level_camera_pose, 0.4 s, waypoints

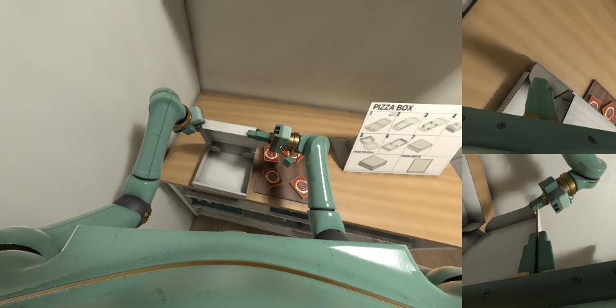R 70 410 353, -96 1 27, -5 -98 -16, 2. L -129 451 418, 20 88 43, 94 -30 16, 0. Base. Camera 1513, 0 83 55, 100 0 0
R517603338404501527495402484002 L468613355520588543594470516000 B500500500

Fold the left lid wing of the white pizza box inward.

R516603338403500524496402483000 L469613355521588543594469516000
